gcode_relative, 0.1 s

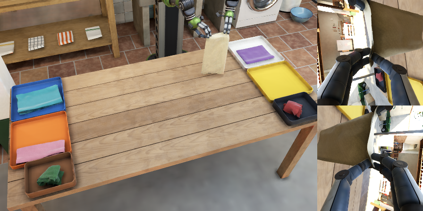R 774 -58 326, 78 48 -40, 34 21 92, 0, tips 0 -4 144, 12 10 147, -12 9 147. L 772 71 329, 79 -45 -41, -35 20 -91, 0, tips 0 9 146, 12 -6 147, -12 -4 147. Base. Camera 2161 -784 1393, -64 19 -74, 29 96 0

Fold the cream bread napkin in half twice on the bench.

T1 G91 G1 X0.0 Y0.0 Z0.0 A0.0 B0.0 C0.0 S0.3
